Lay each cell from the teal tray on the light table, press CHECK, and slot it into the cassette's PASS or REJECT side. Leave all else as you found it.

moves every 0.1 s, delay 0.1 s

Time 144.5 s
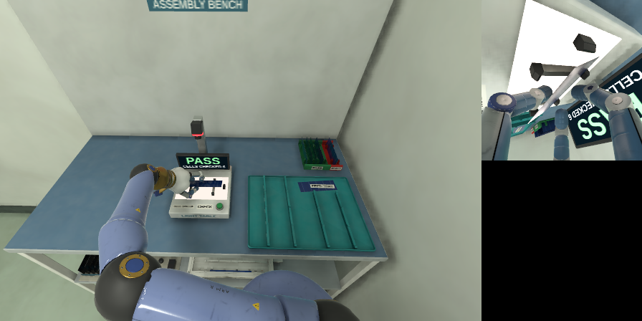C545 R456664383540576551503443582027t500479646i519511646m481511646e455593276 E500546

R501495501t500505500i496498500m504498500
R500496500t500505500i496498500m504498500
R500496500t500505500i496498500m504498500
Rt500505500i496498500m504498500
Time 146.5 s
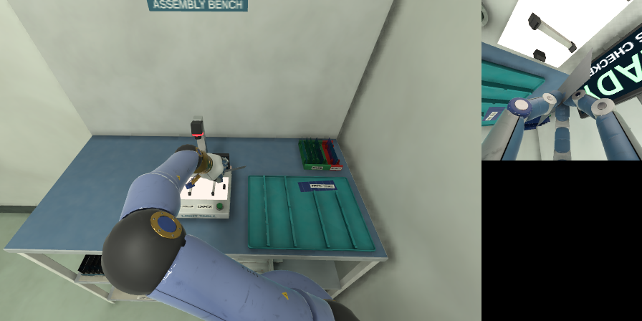C545 R485651386525581553476452585000t500493647i506505646m493505646e469566279 E500546

R569496516493479496500
R569497518493479496500
R568497519493479496500
R567497521494479495500e568488531
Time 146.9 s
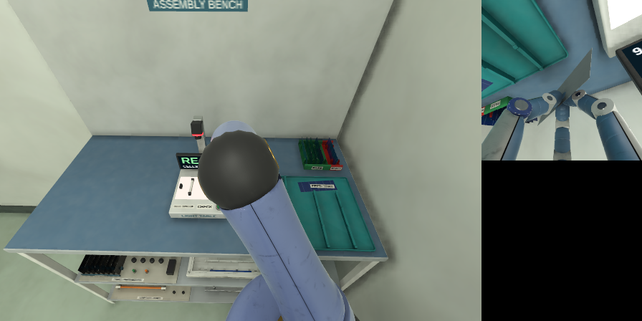C545 R514650393514585550448463577000t500493647i506505646m493505646e497548295 E500546

R566498524495480495500
R564500526496480494500
R564501529496480494500
R563501530497481494500
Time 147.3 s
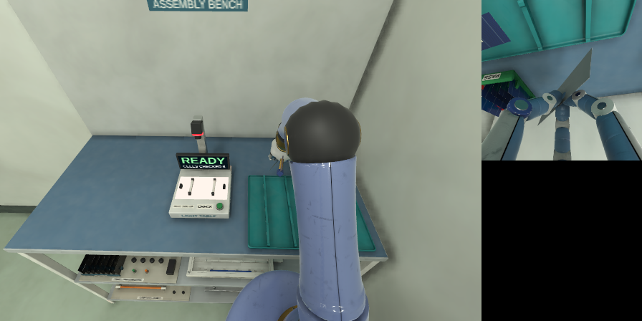C545 R542650403506588547424474559000t500493647i506505646m493505646e524545307 E500546

R563502531497481494500
R562502532498480494500
R561502532499480494500e542531524
R560502530499481493500e539535523
